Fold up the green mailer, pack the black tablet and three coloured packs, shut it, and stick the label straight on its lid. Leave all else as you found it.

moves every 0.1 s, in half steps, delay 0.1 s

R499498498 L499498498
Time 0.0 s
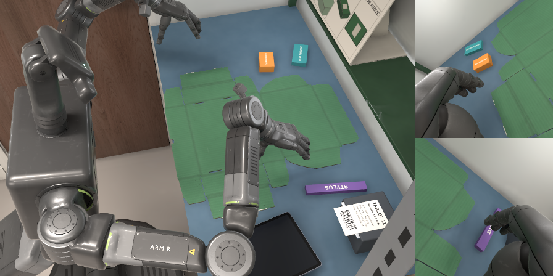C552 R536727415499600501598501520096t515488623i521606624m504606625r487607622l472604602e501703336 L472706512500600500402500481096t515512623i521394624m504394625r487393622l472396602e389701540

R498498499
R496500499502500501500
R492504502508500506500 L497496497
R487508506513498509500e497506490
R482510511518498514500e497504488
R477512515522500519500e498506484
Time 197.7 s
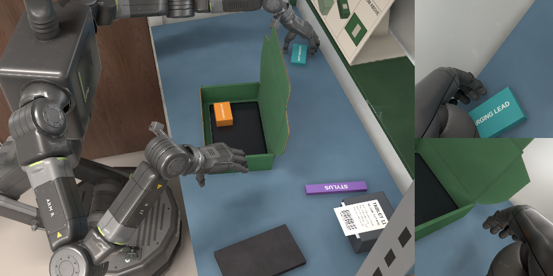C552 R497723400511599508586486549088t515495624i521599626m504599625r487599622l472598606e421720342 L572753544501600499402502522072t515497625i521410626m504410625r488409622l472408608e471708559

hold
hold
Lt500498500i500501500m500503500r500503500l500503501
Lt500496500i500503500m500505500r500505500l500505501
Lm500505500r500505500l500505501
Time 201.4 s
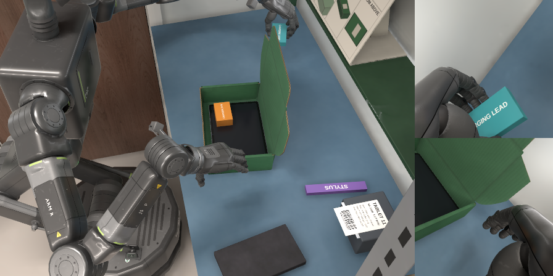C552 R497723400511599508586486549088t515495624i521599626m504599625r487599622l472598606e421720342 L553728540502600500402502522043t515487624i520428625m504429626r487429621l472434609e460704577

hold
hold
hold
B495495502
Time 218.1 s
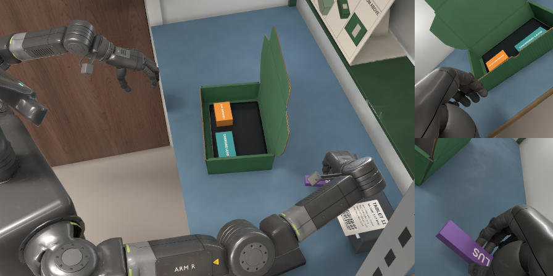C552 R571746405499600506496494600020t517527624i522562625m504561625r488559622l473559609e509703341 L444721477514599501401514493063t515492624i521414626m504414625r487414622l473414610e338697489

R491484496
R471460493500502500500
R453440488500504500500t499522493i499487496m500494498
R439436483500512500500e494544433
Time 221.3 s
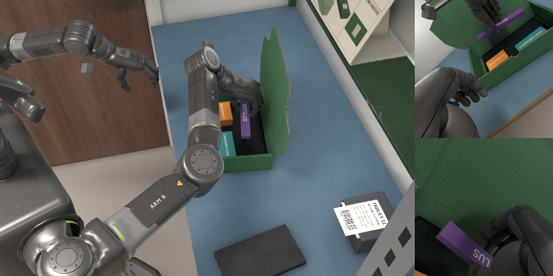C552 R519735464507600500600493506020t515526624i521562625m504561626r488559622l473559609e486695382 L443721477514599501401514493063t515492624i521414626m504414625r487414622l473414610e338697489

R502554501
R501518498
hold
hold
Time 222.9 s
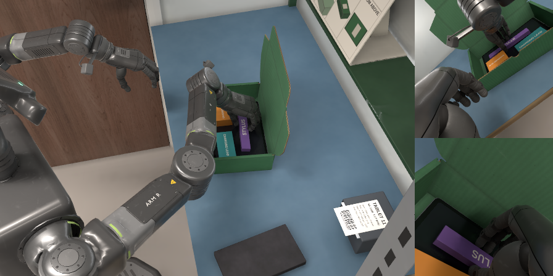C552 R518753466506600502600494506025t515523625i521564625m504564626r487560621l473561609e482700384 L443721477514599501401514493063t515492624i521414626m504414625r487414622l473414610e338697489

Rt501492499i500509500m500510499r500511500l499513500
Rr500510500l500513500
Rt500497500r500507500
R499490496t500501500r500503500
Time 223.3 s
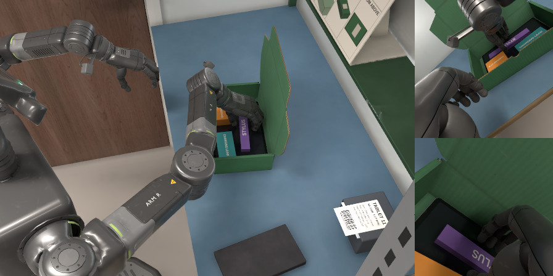C552 R518753466506600502600494506042t515516624i521573625m504573625r487572622l473575609e482700385 L444721477514599501401514493063t515492624i521414626m504414625r487414622l473414610e338697489

R499460498
R498424499t500503500e511454501
R491406498e513438501
R478410496e510444499
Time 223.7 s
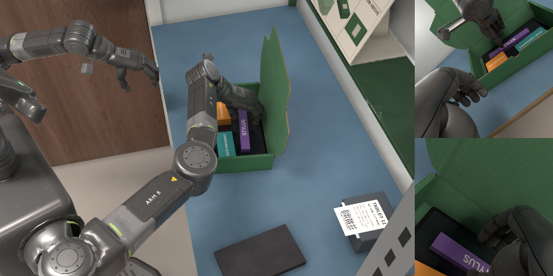C552 R518744466506600502600493506040t515518624i521573625m504574625r487574622l473576609e484696384 L444721477514599501401514493063t515492624i521414626m504414625r487414622l473414610e338697489

R453426494e506454498
R428442493e501460502
R413460493e495470505
R413474493e490470509
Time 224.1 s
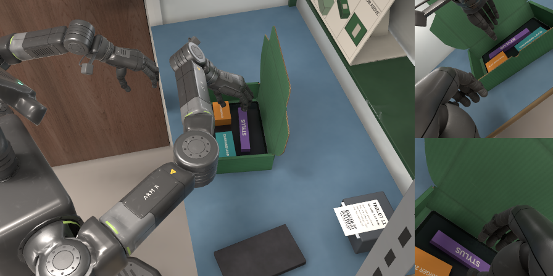C552 R507730465507600502600493506039t515519624i521574625m504574625r487574622l473576609e486686384 L444720477514599501401514493063t515492624i521414626m504414625r487414622l473414610e338697489

R441488496e490478509
R476492496
hold
hold
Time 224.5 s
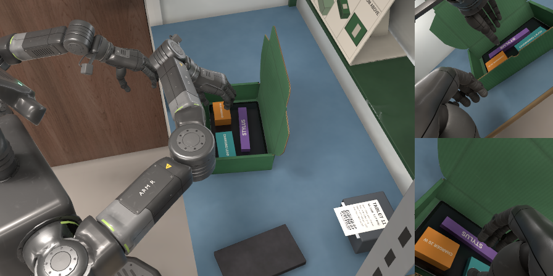C552 R497728465507600502600493506039t515519624i521574625m504574625r487574622l473576609e485682385 L443721477514599501401514493063t515492624i521414626m504414625r487414622l473414610e338697489

hold
hold
hold
Le503518497
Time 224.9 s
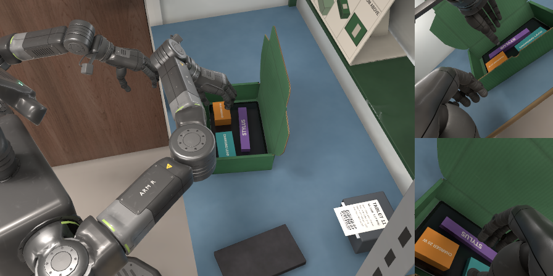C552 R497728465506600502600494506039t515519624i521574625m504574625r487574622l473576609e485682385 L443721477514599501401514493063t515492624i521414626m504414625r487414622l473414610e338697489

Le511540495
Le519556493
Le524564489
Le529570486
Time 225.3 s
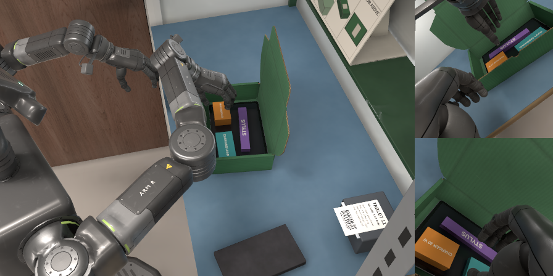C552 R497728465506600502600494506039t515519624i521574625m504574625r487574622l473576609e485682385 L444721477514599501401514493063t515492624i521414626m504414625r487414622l473414610e340704488

Le536574482
Le544576478
Le553576473
Le559576467
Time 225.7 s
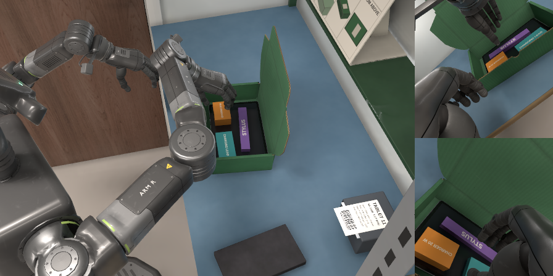C552 R497728465506600502600494506039t515519624i521574625m504574625r487574622l473576609e485682385 L443720477514599501401514493063t515492624i521414626m504414625r487414622l473414610e347719485

Le565572464
Le568566461
Le571560458
Le577552454
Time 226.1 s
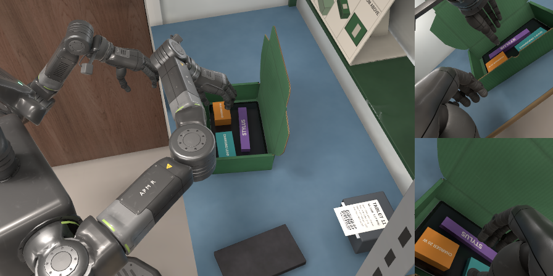C552 R497728465506600502600494506039t515519624i521574625m504574625r487574622l473576609e485682385 L443721477514599500401514492063t515492624i521414626m504414625r487414622l473414610e360734477

Le580546453
Le564532462
hold
hold
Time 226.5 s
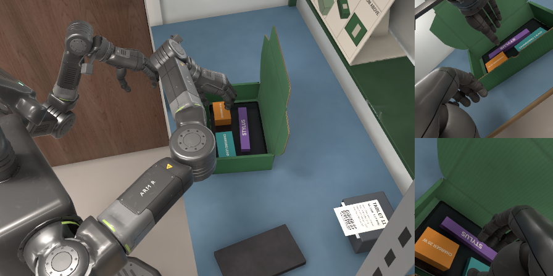C552 R497728465506600502600494506039t515519624i521574625m504574625r487574622l473576609e485682385 L444721477514599500401514493063t515492624i521414626m504414625r487414622l473414610e375743468

hold
hold
hold
B500501499
B499506494
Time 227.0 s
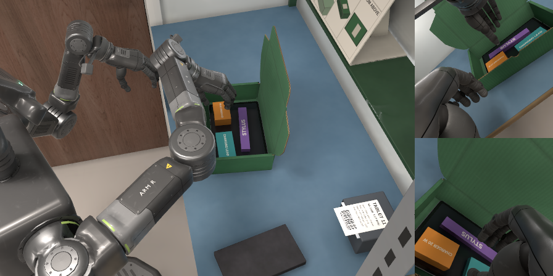C552 R497728465506600502600494506039t515519624i521574625m504574625r487574622l473576609e485682385 L443721477514599501401514493063t515492624i521414626m504414625r487414622l473414610e376743468

B499515485
B498525475
B497533467
B497541460
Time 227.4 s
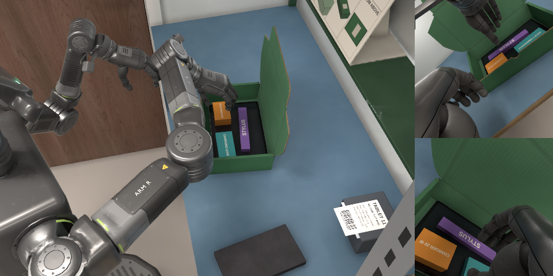C552 R498728464506600502600494501039t515519624i521574625m504574625r487574622l473576609e482682385 L445720479514599501401514497063t515492624i521414626m504414625r487414622l473414610e376743473

B497548453
B497553447
B496556443
B496559440
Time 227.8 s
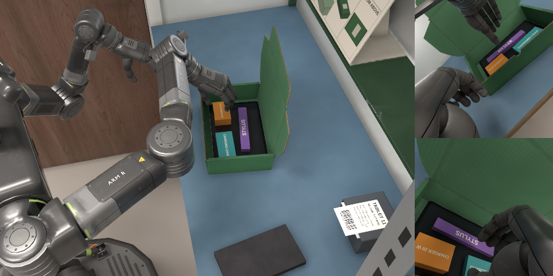C552 R498728465506600501599494488039t515519624i521574625m504574625r487574622l473576609e471682388 L448721487514599498402514510063t515492624i521414626m504414625r487414622l473414610e379743490

B497561439
B497560440
B497558442
B497554446
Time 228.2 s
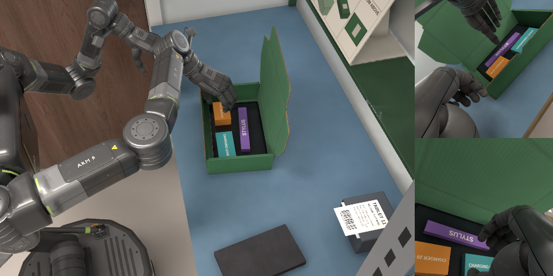C552 R499728465506600499595494470039t515519624i521574625m504574625r487574622l473576609e459682394 L453721495513599496405514528063t515492624i521414626m504414625r487414622l473414610e387743510

R499498496 B497549451
B497543457
B497535465
B498526474
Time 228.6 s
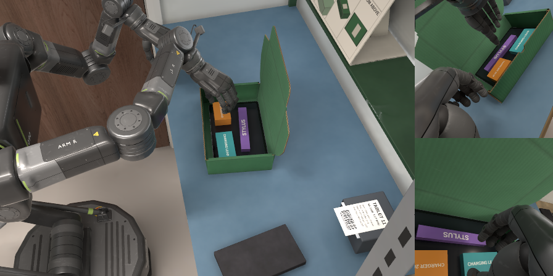C552 R500728464506600498590494456039t515519624i521574625m504574625r487574622l473576609e450682400 L460721501513599494410514542063t515492624i521414626m504414625r487414622l473414610e396743526

B498517482
B499508492
hold
hold
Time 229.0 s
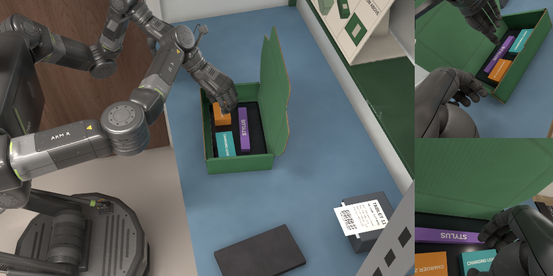C552 R501728464506600498587494451039t515519624i521574625m504574625r487574622l473576609e447682402 L462721503512599493413514547063t515492624i521414626m504414625r487414622l473414610e400743532

hold
hold
R504486464512496497500i500501500r500501500 L529488509487492504500t500498500i500501500m500502500r500501500l500497499e507484517
R510472423525492493500 L560478515475486507500t500493500i500507500m500507500r500507500l500503499e517468531
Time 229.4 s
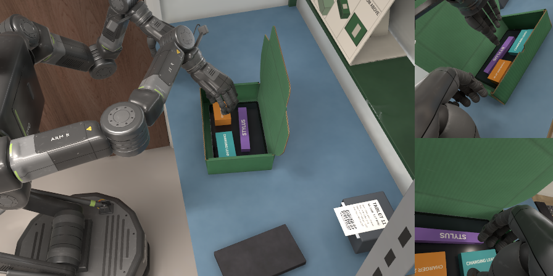C552 R501728464506600498587494451039t515519624i521574625m504574625r487574622l473576609e447682403 L462721503512599493413514547063t515492624i521414626m504414625r487414622l473414610e400743532

R517466396533490491500 L578472518469482508500t500489500i500511500m500511500r500511500l500508499e518458536
R516466398533488491500 L578472518467480507500t500496500i500501500m500501500r500506500l499505499e519460532
R513466405533488491500 L577472524467480507500t501487498i500505499m500503499r500505500l499505499e525466514
R512468408533488491500 L576472527467480507500t500498500i500504500m500504500l500502500
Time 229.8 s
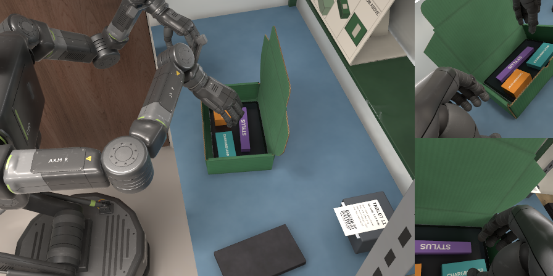C552 R504722448511598518590497456040t515519624i521574626m504574625r487575622l473576609e450682375 L476716506508596475407517534047t515484624i521422626m504422626r487423622l473420609e404736538

R514466407533490491500 L575472525467480507500t500496500m500503500l500502500
R517468402531490492500 L577474522467480507500t501487498i500509499m500506499l500501500
R515470405531488492500 L576474521469480507500t500501500i500501500m500501500
R515470403533488491500e443518391 L577474522469480507500i500498500
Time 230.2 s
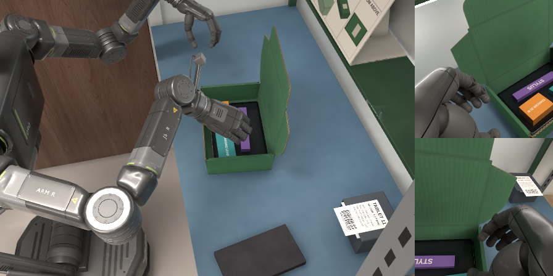C552 R507716430515590540593501463040t515519624i521574626m504574625r487575622l473576609e445687349 L492711511508589454403517517034t515476624i521427625m504425625r487425622l472423609e412730536

R516470406533490491500e440516404 L574476519469480507500
R521470409532490489500e442516418 L575476517467480507500
R536472422531488492500 L575480510467480507500
R556474433531488492500 L576484506467480507500
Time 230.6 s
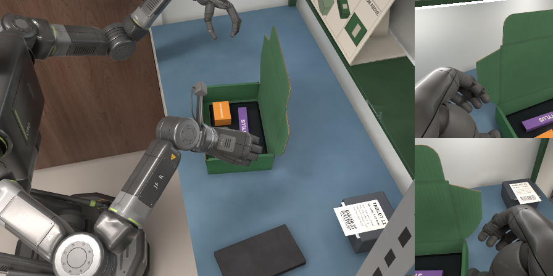C552 R511709412517578560596502471040t515519624i521574626m504574625r487575622l473576609e433690329 L507706515510577437401513500039t515480624i521426625m504426625r487425622l472423609e420723532

R576478458533490491500 L577490502469480507500
R587486484532490489500 L579494499469480507500
R594492501532490489500 L580496497467480509500
R588494505530490490500 L578498495469480508500
